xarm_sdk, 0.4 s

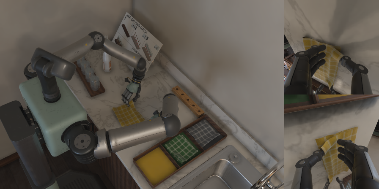R 514 -134 941, -35 24 -91, -92 7 38, 32, tips 0 -25 145, 23 23 147, 0 24 146, -23 24 147. L 540 107 936, -39 -17 -90, 92 -7 -38, 32, tips 0 26 145, 23 -24 147, 0 -24 147, -23 -24 147. Base. Camera -124 -770 2320, 42 49 -76, 81 -58 8
right.set_servo_cartesian([513.5, -134.1, 941.2, 157.4, 11.0, -99.2])
right.set_gripper_position(214)
right.move_thumb(0.0, -25.4, 145.2)
right.move_index(23.0, 23.4, 146.8)
right.move_middle(0.0, 24.1, 146.3)
right.move_ring(-23.0, 23.7, 146.6)
left.set_servo_cartesian([539.7, 106.5, 935.6, -157.0, 10.6, 90.0])
left.set_gripper_position(215)
left.move_thumb(0.0, 25.6, 144.8)
left.move_index(23.0, -23.5, 146.7)
left.move_middle(0.0, -24.1, 146.6)
left.move_ring(-23.0, -23.9, 146.8)
base.move(0.0, 0.0, 0.0)

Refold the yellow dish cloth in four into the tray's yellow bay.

right.set_servo_cartesian([515.7, -134.4, 941.5, 157.4, 11.0, -99.2])
right.set_gripper_position(218)
right.move_thumb(0.0, -26.5, 145.1)
right.move_index(23.0, 23.8, 146.9)
right.move_middle(0.0, 23.9, 146.5)
right.move_ring(-23.0, 24.0, 147.2)
left.set_servo_cartesian([541.5, 106.5, 935.8, -156.9, 10.6, 90.0])
left.set_gripper_position(221)
left.move_thumb(0.0, 26.6, 144.8)
left.move_index(23.0, -24.6, 146.7)
left.move_middle(0.0, -25.2, 146.6)
left.move_ring(-23.0, -24.4, 147.1)
base.move(0.0, 0.1, 0.0)
